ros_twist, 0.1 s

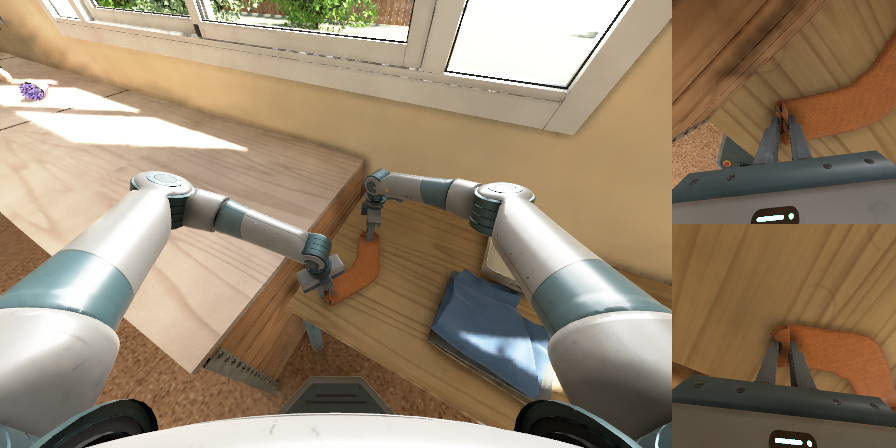R 691 -134 15, -6 1 -100, -99 12 6, 18. L 451 34 15, 4 -7 -100, 47 -88 8, 17. Base. Head 0 49. Camera 133 0 728, 66 0 -75, 0 -100 0

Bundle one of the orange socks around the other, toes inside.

right_twist: {linear: {x: -0.015, y: 0.004, z: 0.002}, angular: {x: 0.00, y: 0.04, z: 0.00}}
right_gripper: {position: 0.009}
left_twist: {linear: {x: 0.009, y: -0.014, z: 0.005}, angular: {x: 0.04, y: 0.00, z: 0.04}}
left_gripper: {position: 0.009}
cmd_vel: {linear: {x: 0.000, y: 0.000}, angular: {z: 0.00}}
head: {pan: 0.00, tilt: 0.00}
